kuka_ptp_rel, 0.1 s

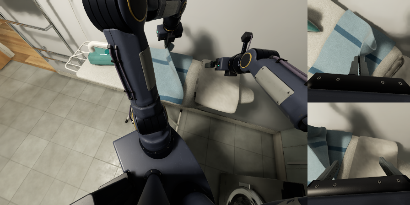R joints -47 50 5 76 -14 31 -5, 462 280 1089, 31 56 -77, 88 -48 0, 110. L joints 77 1 38 100 -26 56 44, 325 530 1070, 10 22 -97, 96 -29 3, 3. Torso joints 538. Camera 1 58 1533, 20 39 -90, 89 -46 0

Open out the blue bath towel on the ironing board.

R: PTP_REL {A1 -1.78, A2 2.92, A3 -0.60, A4 -2.91, A5 -0.30, A6 -0.80, A7 1.31}
L: PTP_REL {A1 0.63, A2 -0.32, A3 -0.99, A4 -0.08, A5 1.13, A6 0.81, A7 0.13}
L: GRIP(5.2)
